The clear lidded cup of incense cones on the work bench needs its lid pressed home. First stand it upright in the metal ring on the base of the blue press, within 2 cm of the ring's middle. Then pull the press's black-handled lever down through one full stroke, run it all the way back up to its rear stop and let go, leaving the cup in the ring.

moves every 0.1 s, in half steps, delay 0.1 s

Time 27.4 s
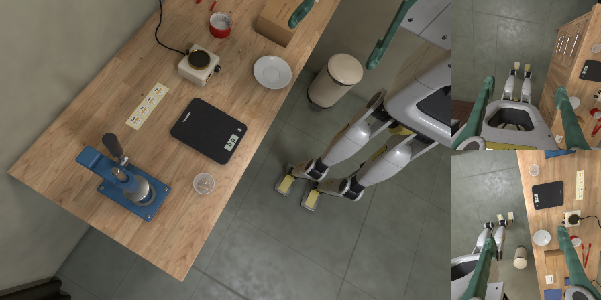C570 R555581326500600500413500550124e569504400 L633577260500600500413500550124e712494258

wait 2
R497502497
R493506496499498501500
R487510493496496502500
R484512490494494503500
R479516488493494502500
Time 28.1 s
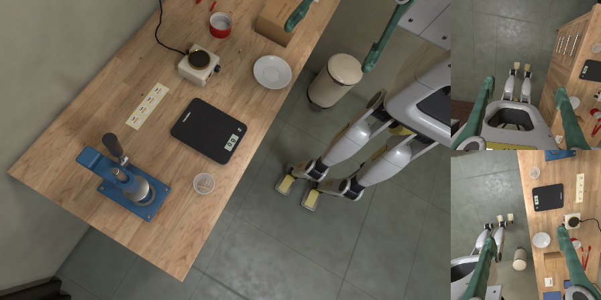C570 R552583324499600498412500547124e567506400 L633577259500600500413500550124e712494258

R474520484493494502500
R470524479490492504500
R467528477489492506500
R464530474487492505500
R463534470486490506500
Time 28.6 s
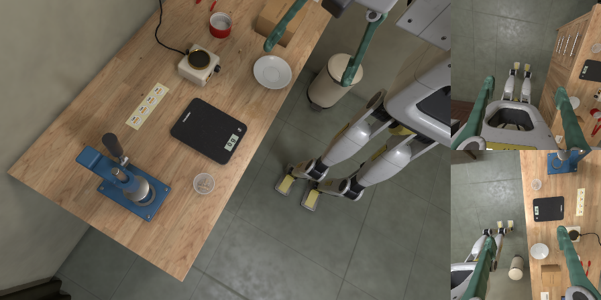C570 R544590319497599489409502541124e559512401 L633577259500600500413500550124e712494257

R461538465485490507500
R462540461482490507500
R461540457479490508500
R462542453479490508500
R462544450478492509500
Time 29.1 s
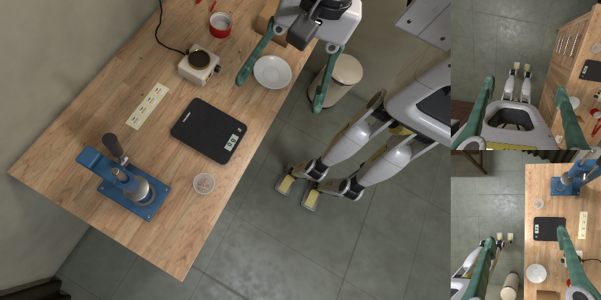C570 R534600308493596472405502532124e548524403 L633577260500600500413500550124e712494257

R462546447475494509500
R465546444475496509500
R466546443475496509500
R469546440472498509500
R472546440472500509500
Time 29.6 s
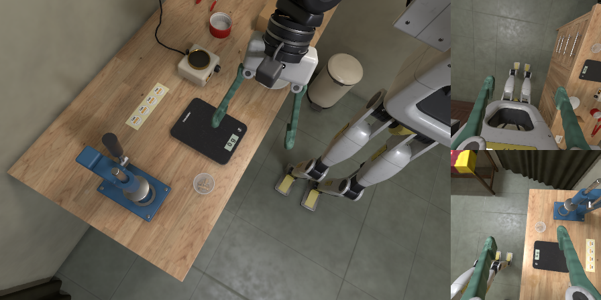C570 R525613293488587451404502527124e537542404 L633577260500600500413500550124e712494257

R473544441472504509500e469580504
R476542444472506509500e472584503
R480542445470508508500e475592501
R480540448472510506500e477596500
R483542454475514506500
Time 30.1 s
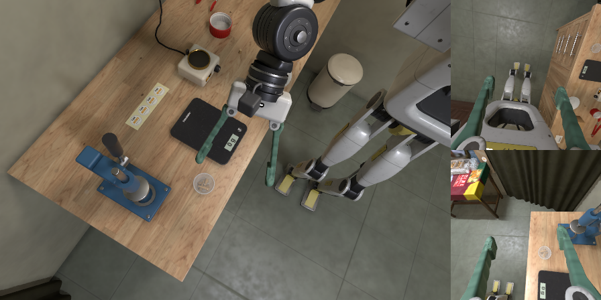C570 R519625278480571433405503532124e530564404 L633577260500600500413500550124e712494257

R483538457475516506500
R486542462476518505500
R489540468477520503500e497604492
R492542476482522502500e501594487
R495542482484524502500e504590487
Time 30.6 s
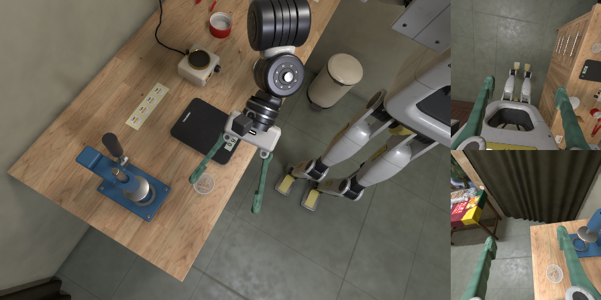C570 R515636269466556425412508546124e528589402 L633577260500600500413500550124e712494257

R495542487486526500500e510588487
R496546496489528500500e513588490
R494548503492528500500e518586487
R495546509494528497500
R496548513497530497500
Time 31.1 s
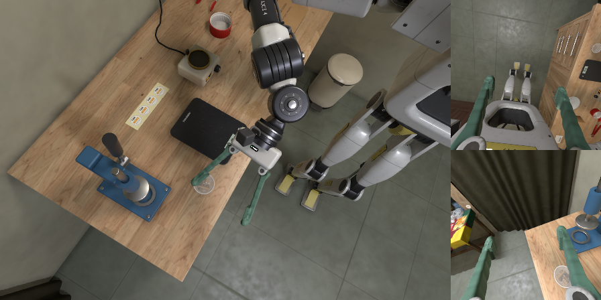C570 R514648269448550431426514566124e532611399 L633577259500600500413500550124e712494257

R499548518500530497500
R503550523503528497500
R506550525504528496500e529568484
R508552527506528494500e534568482
R506552531508526494500e534558482
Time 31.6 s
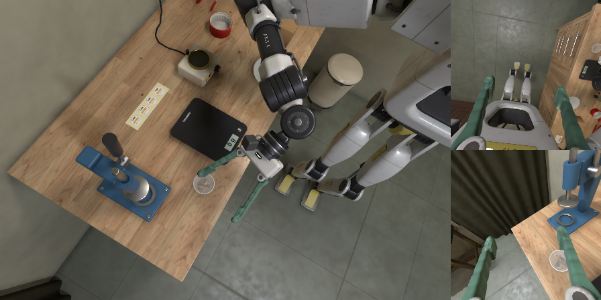C570 R515662275434554448446514583124e539630395 L633577259500600500413500550124e712494257

R504550534510524493500e529548484
R501548537513524493500e528542485
R504548537513524493500e529540487
R508550538513522493500
R508542535513518493500
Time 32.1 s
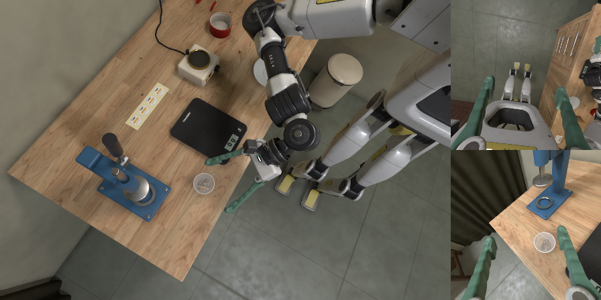C570 R516675284429563468466508594124e547641392 L633577260500600500413500550124e712494258

R511538529513516493500
R513534527510514493500e517522491
R510526524508512494500e507510496
R509524520507508496500e511514497
R507518513506506497500e510512496
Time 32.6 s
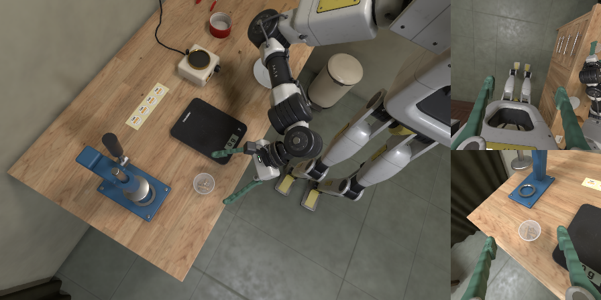C570 R519683291430570482477502597124e552648390 L633577260500600500413500550124e712494258

R504510510504504498500
R504504504501502499500
hold
R500500500
hold
hold
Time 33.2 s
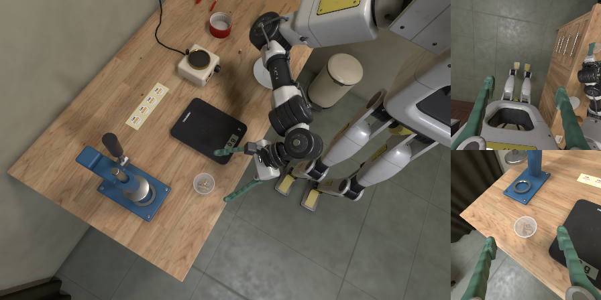C570 R519685292431571485479500598124e553649390 L633577260500600500413500550124e712494258

R496504499500500500492
R490508496500500500486
R483514495
R477522495500500500481
R472528495
R469530492500500500494
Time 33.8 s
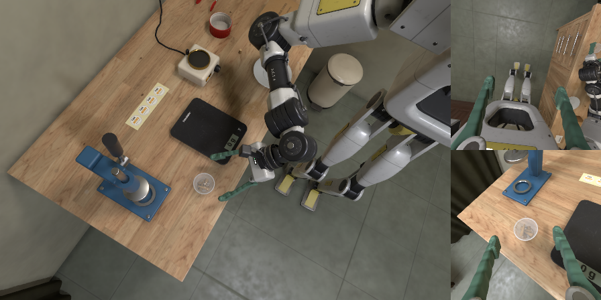C570 R515688291431571485479500598105e551647389 L633577260500600500413500550124e712494258

R469530492
R469528492500500500495
R470528494
R474524492499500499494
R483518495
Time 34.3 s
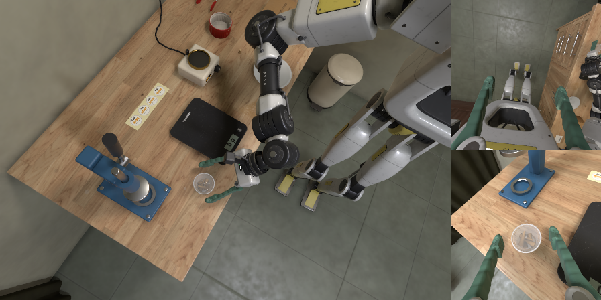C570 R507696289431571485479500598091e549645387 L633577260500600500413500550124e712494258

R490512499
R494506500
hold
R500500500
hold
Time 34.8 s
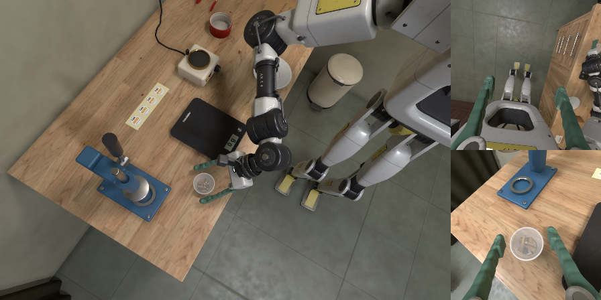C570 R505698289431571485479500598088e548645387 L633577260500600500413500550124e712494258

R500500500500500500472
R500500500
hold
hold
hold
hold
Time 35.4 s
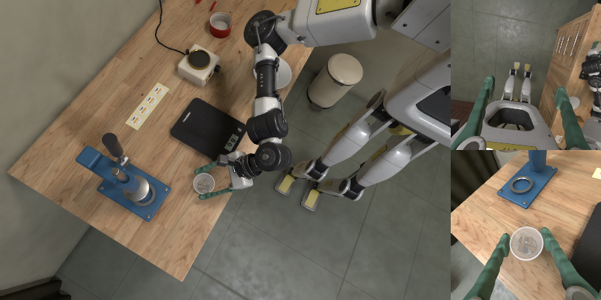C570 R505698289431571485479500598063e548645387 L633577260500600500413500550124e712494258

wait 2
R500498500
R500494500
R499490501
R499488501
R496486499
R490482496
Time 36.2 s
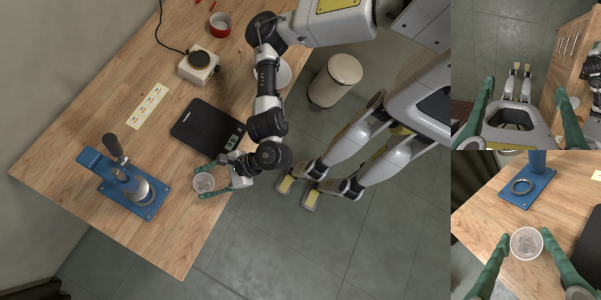C570 R505696289431571485479500598063e550647387 L633577260500600500413500550124e712494258

R484480496
R482482496
R474484495501500501500
R467484494
R460488492
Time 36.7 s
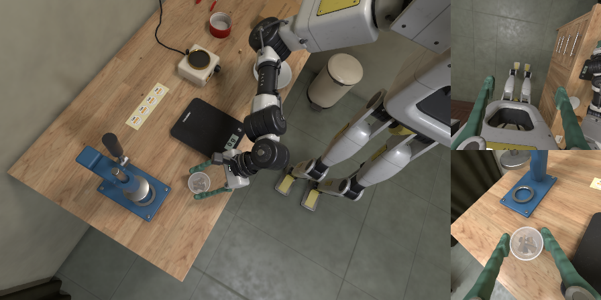C570 R499692288431571485479500598063e553651385 L633577260500600500413500550124e712494258

R453492491
R446496490
R440498490
R436500489
R436502489
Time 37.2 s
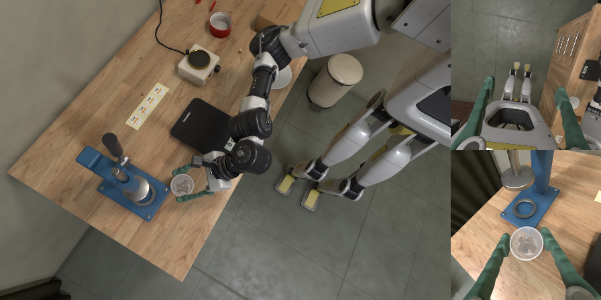C570 R485690285431571486479500598063e552652379 L633577260500600500413500550124e712494258

R435502487
R437502487e478484476
R439502489e477482478
R443502490e480484478
R450502491e485488481
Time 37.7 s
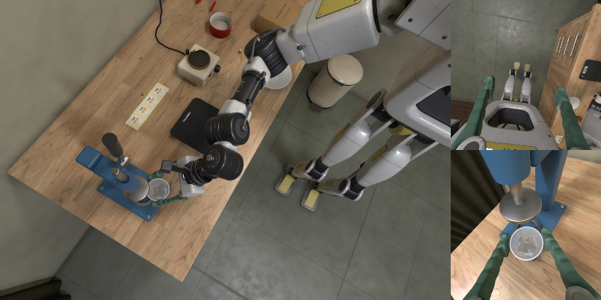C570 R468691282431571486479500598063e547648372 L633577260500600500413500550124e712494258

R460502492e487488485
R473502494
R483500498
hold
R497498500
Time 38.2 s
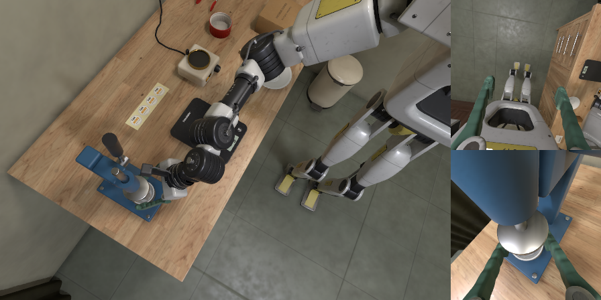C570 R460692280431571485479500598063e545646368 L633577259500600500413500550124e712494258

hold
hold
R500502500
R500506500
R500510500
R500512500
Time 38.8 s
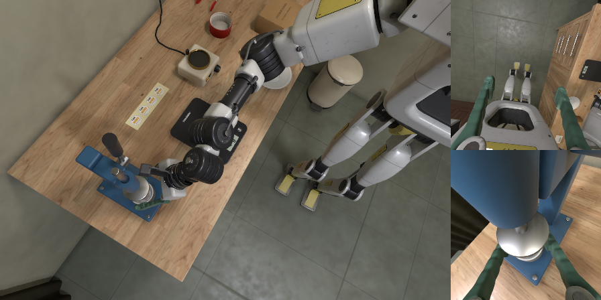C570 R460693280431571485479500598063e545646368 L633577260500600500413500550124e712494258

R500514500
R500514500
R500510500
R500506500
R500504500
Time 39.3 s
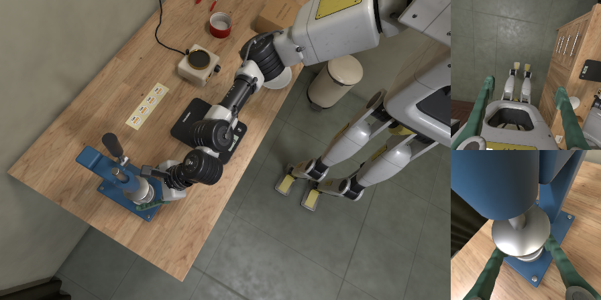C570 R460695280431571485479500598063e545646368 L633577260500600500413500550124e712494258

hold
hold
R500502500500500500521
hold
hold
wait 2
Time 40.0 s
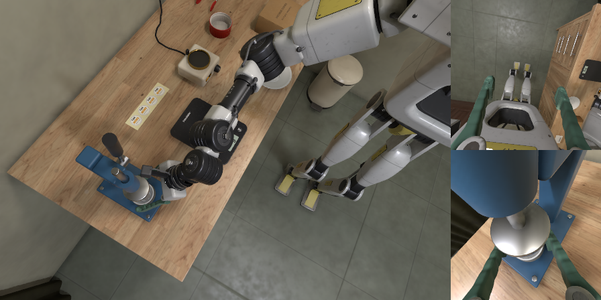C570 R460696280431571485479500598084e545646369 L633577260500600500413500550124e712494258

hold
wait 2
R501498501
R506496503
R513492504
R518488504
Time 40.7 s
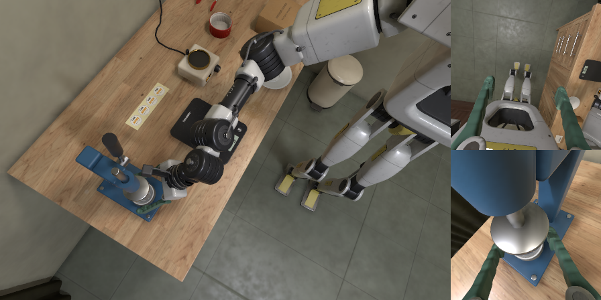C570 R461695281431571485479500598084e545646370 L633577260500600500413500550124e712494258

R524486507
R528484508
R530478509
R530474512
R531470513500498500500
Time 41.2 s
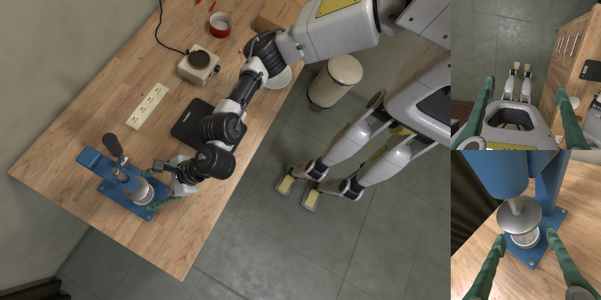C570 R469690283431571485479500598084e549649374 L633577260500600500413500550124e712494257

R533468515499498501500
R534464513499496504500
R533460515499494507500
R530456518497492509500
R526454522497490509500
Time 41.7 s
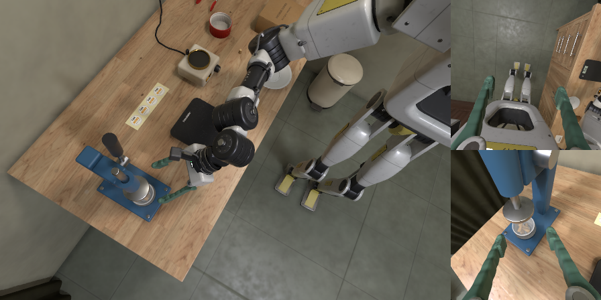C570 R478679287428567480474501597084e553651382 L633577259500600500413500550124e712494257

R522450521496488510500e511494546
R519446521495486511500e507486554
R513440524493484513500e504480559
R509440525493484516496e503474566
R503440523493482516500e499464571
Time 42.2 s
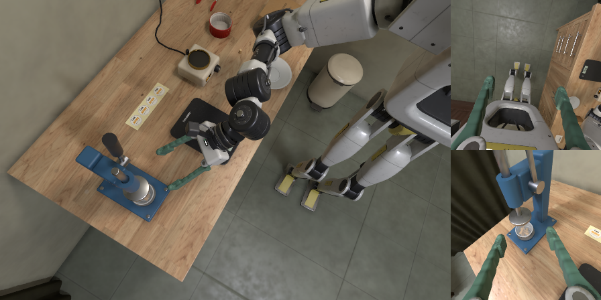C570 R482664293425557467461502592084e555647396 L633577259500600500413500550124e712494257

R500440520492480517492e499454574
R496438521492480517500e502450576
R496440521492480517496
R491434519492478520500
R489438517492478520496
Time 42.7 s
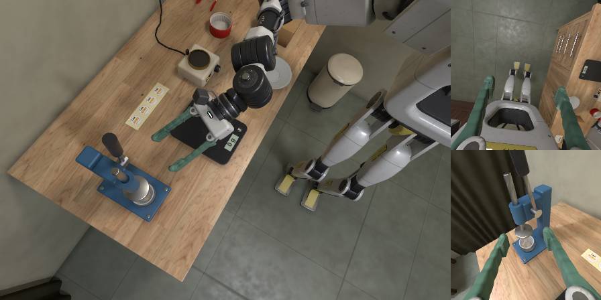C570 R481648299425542449444501583072e557637414 L633577260500600500413500550124e712494257

R486438514491480519500
R486440512491480519496
R483444509491478519500
R483448506491478519496e516492524
R483448503491480519500e510492518
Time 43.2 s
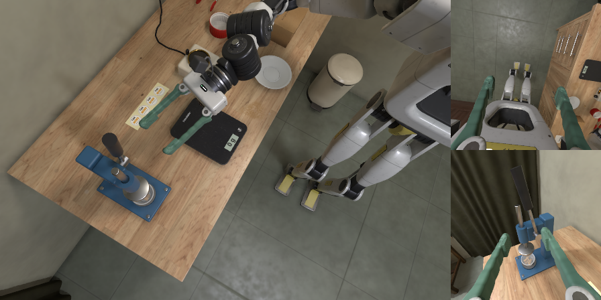C570 R478632302431525432429496570060e562634423 L633577260500600500413500550124e712494257

R483450503491482519496
R483452500492482517500
R484458499493482516500
R489460497493484516500
R490464496493486516500
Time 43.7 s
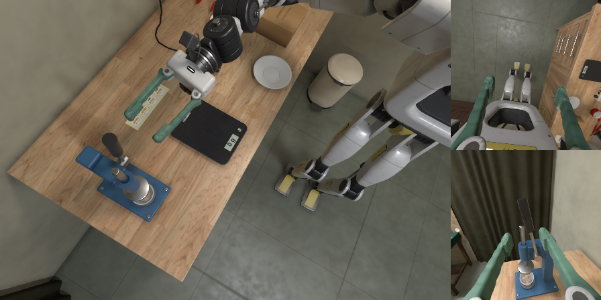C570 R474620302441510420419489558056e562632424 L633577260500600500413500550124e712494257

R490470496493486513500
R490474496495488509500
R493480496496490507500
R494484497496492507500
R496488499497494506500
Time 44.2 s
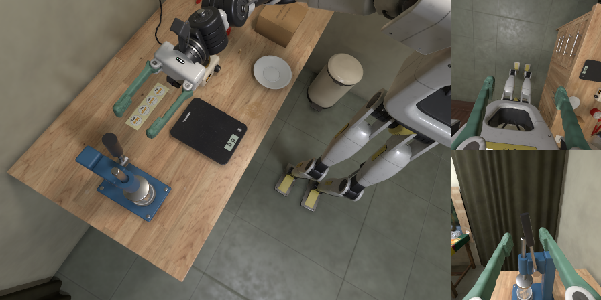C570 R471614301449501414415484550056e560631423 L633577260500600500413500550124e712494258

R497492500
hold
hold
hold
R496502493500500500497
R493502485500500500494
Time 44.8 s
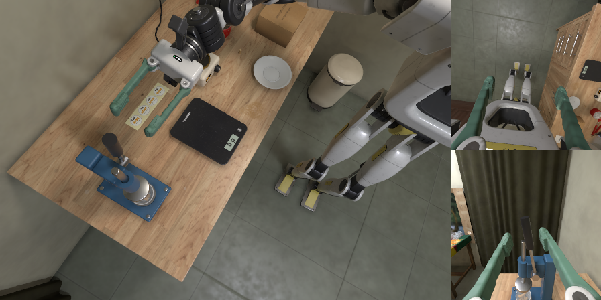C570 R471613300450500413414483549056e559630423 L633577260500600500413500550124e712494258

R487500476
R482498469500500500496
R478500465
R477498464e468486478
R478500465e470484479
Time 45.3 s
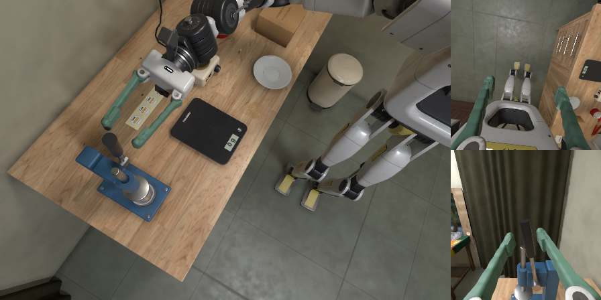C570 R466613292450500413414483549046e552628417 L633577260500600500413500550124e712494258

R481500468500500500496
R485502478
R491502486
R496500493
hold
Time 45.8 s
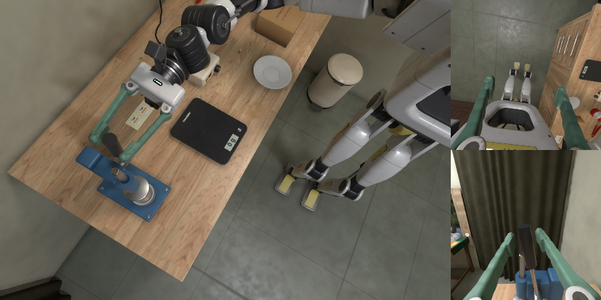C570 R462613286451500413414483549042e547626413 L633577259500600500413500550124e712494258

hold
R500500500500500500470
hold
hold
hold
hold
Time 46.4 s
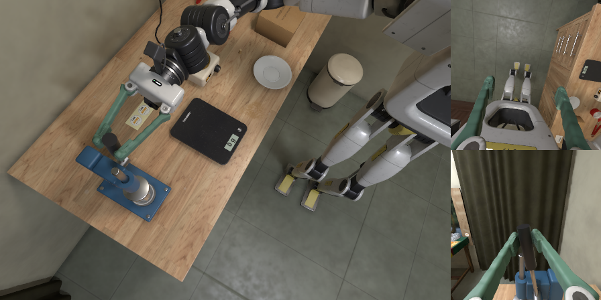C570 R462613286450500413414483549017e547626413 L633577260500600500413500550124e712494258

hold
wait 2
R506502497503500503490
R510502496503500506500
R517504491506500511500
R522506488509500514500
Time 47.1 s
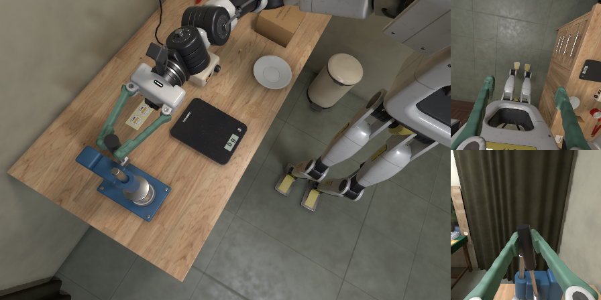C570 R463613286450500413415479549017e548626413 L633577260500600500413500550124e712494258

R529508484510500518500
R532512484513500521500
R536516479515500525500
R538518478516498527500
R539522477518498528500
